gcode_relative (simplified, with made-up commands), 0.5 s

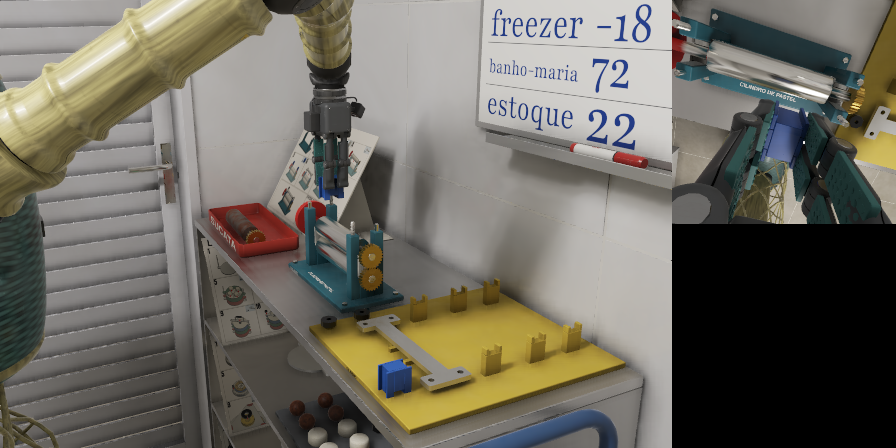R 725 -71 241, -1 -1 -100, -10 -100 1, 28. Base. Camera 88 -1170 546, 48 82 -30, 86 -51 -2

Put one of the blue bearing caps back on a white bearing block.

G91 G1 X37.6 Y105.7 Z1.3 A0.0 B0.0 C0.0 S17.8
